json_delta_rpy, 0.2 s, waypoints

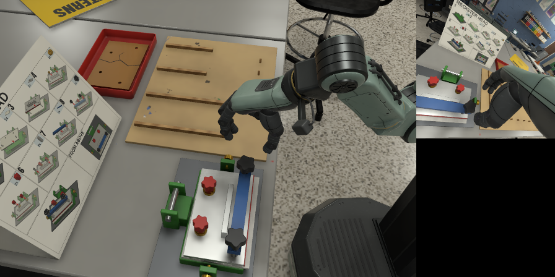R 564 95 1106, 0 0 -100, 84 -54 0, 64, tips 20 15 148, 31 98 150, 8 98 150, -13 49 80. Base. Camera 669 587 1705, -2 -64 -77, -100 4 0

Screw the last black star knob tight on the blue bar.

{"arm": {"position": {"x": -9.7, "y": -17.6, "z": 7.9}, "rotation": {"roll": 0.0, "pitch": 0.0, "yaw": 8.5}, "grip": 0.72, "thumb": {"thumb_x": 0.0, "thumb_y": -11.0, "thumb_z": 0.0}, "index": {"index_x": 0.0, "index_y": 10.0, "index_z": 0.0}, "middle": {"middle_x": 0.0, "middle_y": 10.0, "middle_z": 0.0}, "ring": {"ring_x": 0.0, "ring_y": 0.0, "ring_z": 0.1}}}
